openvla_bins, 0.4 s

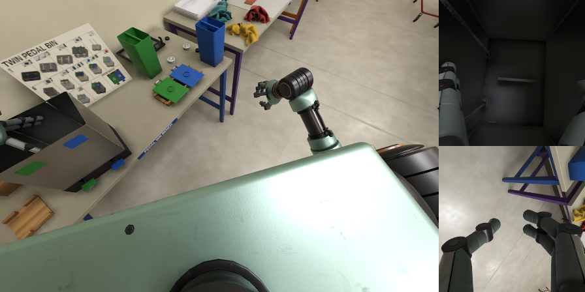R 189 -222 664, -15 -16 98, -22 -96 -19, 32, tips 0 -25 146, 12 24 147, -12 24 146. L -615 -39 519, 35 0 94, 69 68 -26, 126, tips 0 93 131, 12 -83 143, -12 -83 144. Base. Camera 688, 0 -42 -91

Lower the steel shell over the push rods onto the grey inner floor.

128 130 132 128 128 128 64 128 128 128 128 128 128 128 128 128 128 130 131 128 128 128 255 128 128 128 128 128 128 128 128 128 128 128 128
